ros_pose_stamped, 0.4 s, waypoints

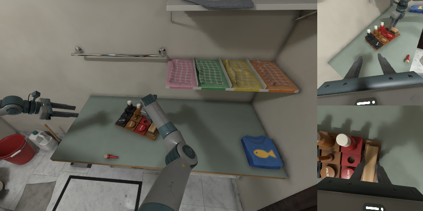R 751 -47 52, 21 -2 -98, -8 -100 0, 41. L 561 380 220, 63 -43 -65, -57 -82 0, 60. Base. Camera 194 -301 834, 66 26 -71, 35 -94 -3
right_pose: {position: {x: 0.7509, y: -0.0473, z: 0.0515}, orientation: {x: 0.994, y: -0.040, z: 0.106, w: 0.004}}
right_gripper: {position: 0.0412}
left_pose: {position: {x: 0.5608, y: 0.3802, z: 0.2198}, orientation: {x: 0.865, y: -0.272, z: 0.402, w: 0.125}}
left_gripper: {position: 0.0599}
base: {forward: 0.0000, left: 0.0000, turn_left: 0.000}

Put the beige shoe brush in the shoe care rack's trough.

right_pose: {position: {x: 0.7515, y: -0.0474, z: 0.0449}, orientation: {x: 0.994, y: -0.040, z: 0.106, w: 0.004}}
right_gripper: {position: 0.0312}
left_pose: {position: {x: 0.5607, y: 0.3802, z: 0.2199}, orientation: {x: 0.865, y: -0.272, z: 0.402, w: 0.125}}
base: {forward: -0.0002, left: 0.0000, turn_left: 0.000}
